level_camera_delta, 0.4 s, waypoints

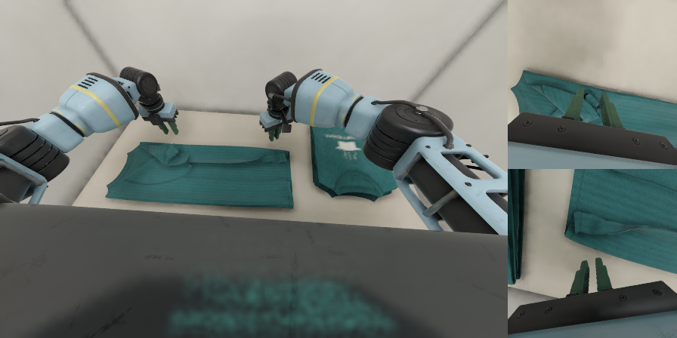R 79 493 460, 0 100 5, -90 2 -45, 13. L -331 489 487, 0 100 7, 100 1 -6, 30. Base. Camera 1374, 0 85 53, 100 0 0

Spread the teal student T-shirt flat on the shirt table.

R501501500500502500500 L499502500500500500497
